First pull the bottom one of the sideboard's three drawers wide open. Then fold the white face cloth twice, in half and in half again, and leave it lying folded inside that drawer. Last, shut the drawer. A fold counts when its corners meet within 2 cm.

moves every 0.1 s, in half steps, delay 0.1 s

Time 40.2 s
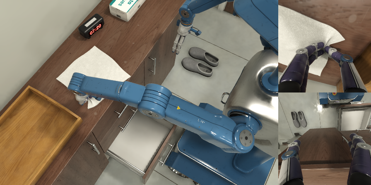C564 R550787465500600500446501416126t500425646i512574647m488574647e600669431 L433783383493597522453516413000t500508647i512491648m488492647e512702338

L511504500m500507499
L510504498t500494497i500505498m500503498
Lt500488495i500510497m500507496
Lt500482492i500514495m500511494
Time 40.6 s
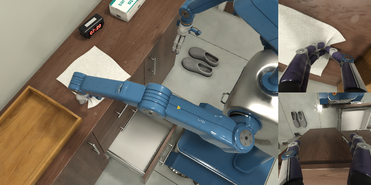C564 R550787465500600500446501416126t500425646i512574647m488574647e600669431 L433783384493597522453517413000t500510646i512492647m488495647e512702339

Lt500480490i500516493m500513493
Li500515493m500512494
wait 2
L509486496
L509468496
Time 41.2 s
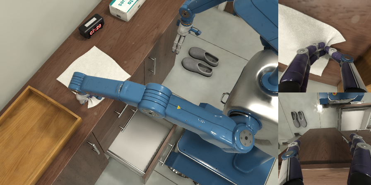C564 R550787465500600500446501416126t500425646i512574647m488574647e600668431 L433783384493597522454517413000t500508646i512493647m488497646e512702339

L513452501498500501500t500485492i500513494m500506497
L519440506497502499500t500490495i500510496m500499500
L526434512497504499500t500492496i500509496m500498501
L532434518497506499500
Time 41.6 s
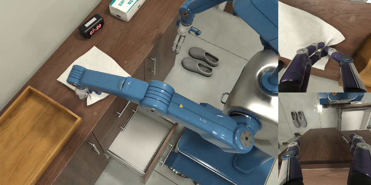C564 R550787465500600500446501416126t500425646i512574647m488574647e600668431 L435770387494598521452516414000t500507646i512492647m488501643e515696339

L541442523496508495500i500509497
L547448529494510496500
L553460533493512494500t500491496i500510496
L559470537493512494500i500509496
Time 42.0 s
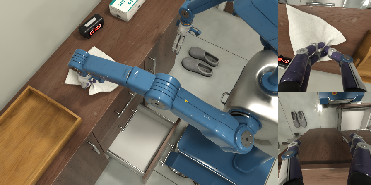C564 R550787465500600500446501416126t500425646i512574647m488574647e600668431 L441759393497598518447514416000t500507646i512492648m488501644e518693343

L562486540493512494500i500510496
L566498543492514495500i500509496
L564512544492514495500
L561526543493514494500
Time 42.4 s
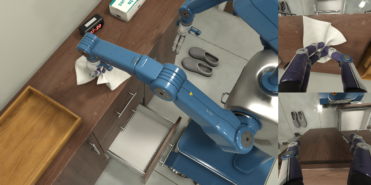C564 R550787465500600500446501416126t500425646i512574647m488574647e600668431 L452755403501599513440511421000t500507646i512492648m488501644e523691350

L557540536493512494500t500492496
L550548530494510496500
L542556527496508495500
L534562521499508496500
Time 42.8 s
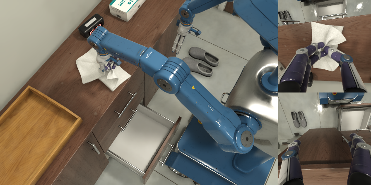C564 R550787465500600500446501416126t500425646i512574647m488574647e600668431 L462764412505600508433509426000t500507646i512492648m488501644e527693358

L524560512
L519552504500502500500
L515540499500502500500
L510528498
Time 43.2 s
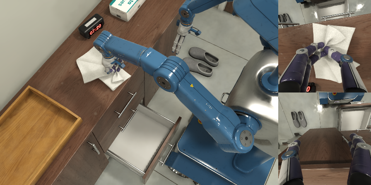C564 R550787465500600500446501416126t500425646i512574647m488574647e600668431 L465776416507600506431510428000t500507646i512492648m488501644e527698362

L509516496
L509504495
hold
hold
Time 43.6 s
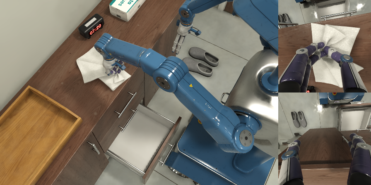C564 R550787465500600500446501416126t500425646i512574647m488574647e600668431 L465780416507600507431510428000t500507646i512492648m488501644e527699362

L502496493
L498496490
L498496488
L499498487
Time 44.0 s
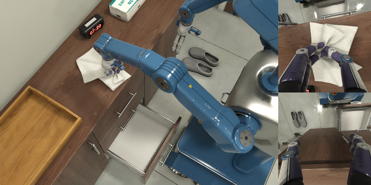C564 R550787465500600500446501416126t500425646i512574647m488574647e600668431 L464779416507600507431510428000t500507646i512492648m488501644e526700362

L504500488
L507500491
hold
hold
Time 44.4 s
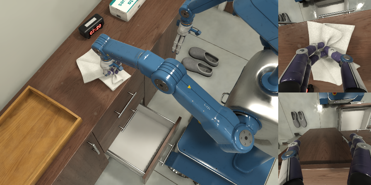C564 R550787465500600500446501416126t500425646i512574647m488574647e600668431 L462779415507600507431510428000t500507646i512492648m488501644e525701361

L509484495503492503500
L507468495507484506500
L503452492509478507500
L499444487512478508500
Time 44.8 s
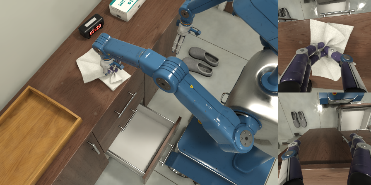C564 R550787465500600500446501416126t500425646i512574647m488574647e600668431 L462774415503599510437510423000t500507646i512492648m488501644e527697360

L493440481512478508500
L486438475512476508500
L482446468509480507500
L475452462507486506500
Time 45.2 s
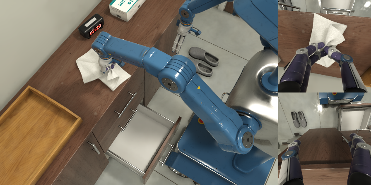C564 R550787465500600500446501416126t500425646i512574647m488574647e600669431 L458762411495598519451514414000t500507646i512492647m488501644e530686355

L468464456
L466476455
L466488455
L470498460
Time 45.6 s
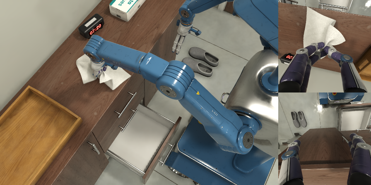C564 R550787465500600500446501416126t500425646i512574647m488574647e600668431 L450755403492598520454515413000t500507646i512492647m488501644e528684348

L476504466
L485508472
L495510482
L504510494
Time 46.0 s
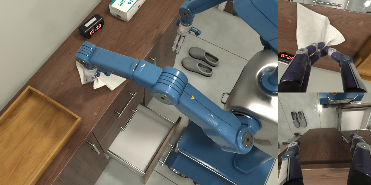C564 R550787465500600500446501416126t500425646i512574647m488574647e600668431 L445756397492598520454515413000t500507646i512492647m488501644e524687344

L518502508
L529492519
R504498499 L537490529
L543496535
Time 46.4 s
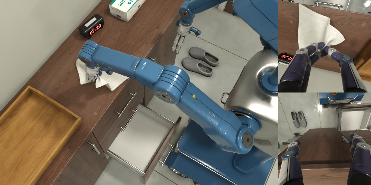C564 R550787465500600500446501416126t500425646i512574647m488574647e600668431 L448756400492598520454514412000t500507646i512492647m488501644e525686345

L547510538
L547522540
L544534537499504498500
L539544534497510497500
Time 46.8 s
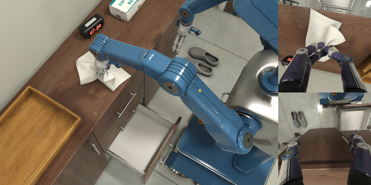C564 R550787465500600500446501416126t500425646i512574647m488574647e600668431 L456760409492598520454514413000t500507646i512492647m488501644e530683351

L533552530494512496500
L526554524494512496500
L523554515496512495500
L518550508496512495500
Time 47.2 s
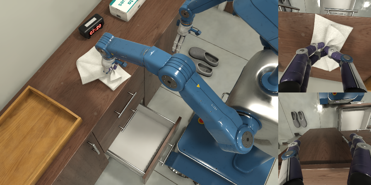C564 R550787465500600500446501416126t500425646i512574647m488574647e600668431 L462771415497599516447512416000t500507646i512492647m488501644e531688358

L514540503494512496500
L511528502495512498500
L508512499
L507502497
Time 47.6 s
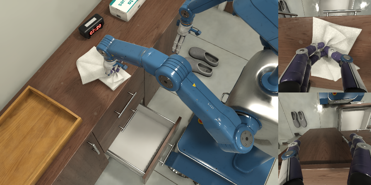C564 R550787465500600500446501416126t500425646i512574647m488574647e600668431 L464779417501599512440510421000t500507646i512492647m488501644e529695361

hold
hold
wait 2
L506498498
hold
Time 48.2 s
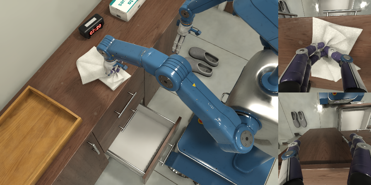C564 R550787465500600500446501416126t500425646i512574647m488574647e600668431 L464780417501599512440510421000t500507646i512492647m488501644e529695361

hold
L503480492503494501500
L500462489506488504500
L495446482508486505500
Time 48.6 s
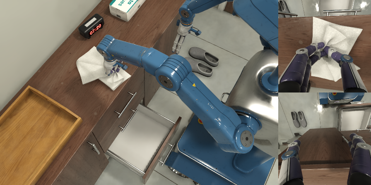C564 R550787465500600500446501416126t500425646i512574647m488574647e600668431 L463777417499599513443511419000t500507646i512492647m488501644e530692360

L493440477508488503500
L484438470508486503500
L478444464506486504500
L470450460504490505500
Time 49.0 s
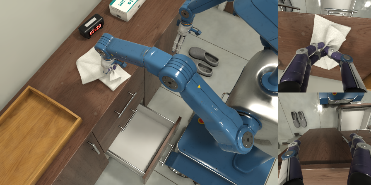C564 R550787465500600500446501416126t500425646i512574647m488574647e600668431 L460766413495598518450513415000t500506646i512492647m488501644e531686355

L466458455503494503500
L462470450
L459486447
L459500449
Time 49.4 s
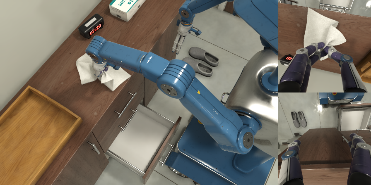C564 R550787465500600500446501416126t500425646i512574647m488574647e600668431 L452757404492598521454515413000t500506646i512492647m488501644e528684348

L462514450
L468528455
L472534459
L479536467
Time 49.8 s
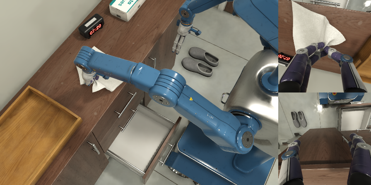C564 R550787465500600500446501416126t500425646i512574647m488574647e600668431 L442760394493598521454515413000t500506646i512492647m488501644e521689343

L488536475
L498526484
L506512493
L517492506
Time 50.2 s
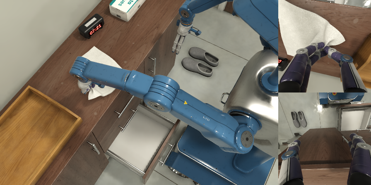C564 R550787465500600500446501416126t500425646i512574647m488574647e600668431 L438768389493598520454515413000t500506646i512492647m488501644e518693341

L529476519
L537466529
L542466531
L543470533
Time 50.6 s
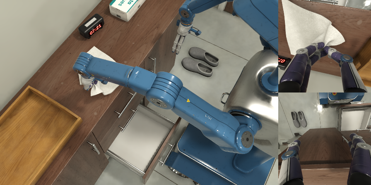C564 R550787465500600500446501416126t500425646i512574647m488574647e600668431 L443763394492598520454514412000t500506646i512492647m488501644e522688343

L541476536
L542488537
L540500536
L536510533
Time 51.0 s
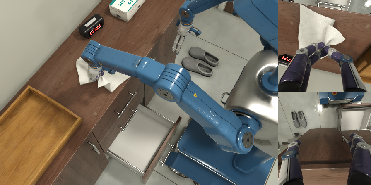C564 R550787465500600500446501416126t500425646i512574647m488574647e600668431 L451760403492598520454514412000t500506646i512492647m488501644e527685348

L535518530
L529520521
L523518515
L515510507
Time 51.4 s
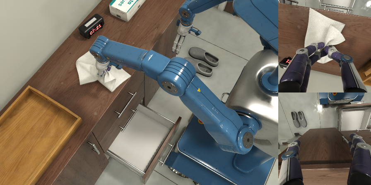C564 R550787465500600500446501416126t500425646i512574647m488574647e600668431 L456763409492598520454514412000t500506646i512492647m488501644e530684352

hold
hold
hold
hold
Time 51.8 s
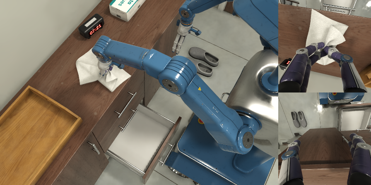C564 R550787465500600500446501416126t500425646i512574647m488574647e600668431 L457765410492598520454514412000t500506646i512492647m488501644e530684353

L506498498
L509506501499502498500
L514520508497508497500
L518532513495512498500
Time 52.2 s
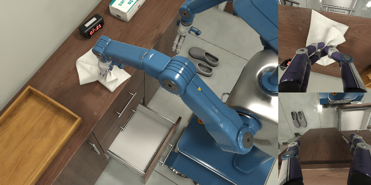C564 R550787465500600500446501416126t500425646i512574647m488574647e600668431 L458766411493598520453514413000t500506646i512492647m488501644e530685353

L518536514494512496500
L520532514494512496500
L520532514495512498500
L520532514495512498500
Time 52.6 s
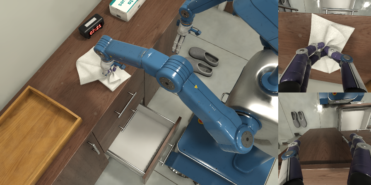C564 R550787465500600500446501416126t500425646i512574647m488574647e600668431 L461773414498599515446512417000t500507646i512492647m488501644e529690357

L519530512494512496500
L515522507497508497500
L511510500
hold
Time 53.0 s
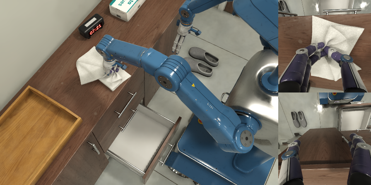C564 R550787465500600500446501416126t500425646i512574647m488574647e600668431 L463780417501599512440510420000t500507646i512492647m488501644e528696361

hold
L505498496500502500500
hold
hold
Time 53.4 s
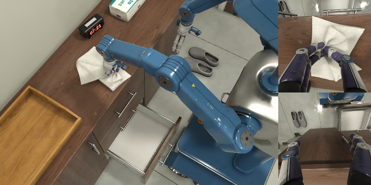C564 R550787465500600500446501416126t500425646i512574647m488574647e600668431 L463779417501599512440510421000t500507646i512492647m488501644e528696361

L507496497i500509497m500499501
L510496498t500499498i500502498m500493502
L511496500t500512500i500490499m500480503
L510496503t500519500i500481499m500475503
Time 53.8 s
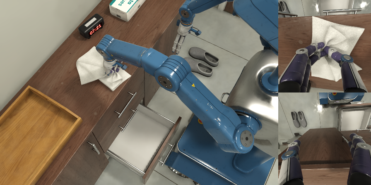C564 R550787465500600500446501416126t500425646i512574647m488574647e600668431 L463779417501599512440510421000t500507645i512491647m488499644e528696361

L510496503t500522501i500480500m500476502
L511496500t500514500i500487500m500485500
L511490500t500506500i500495500m500493500
L511484500
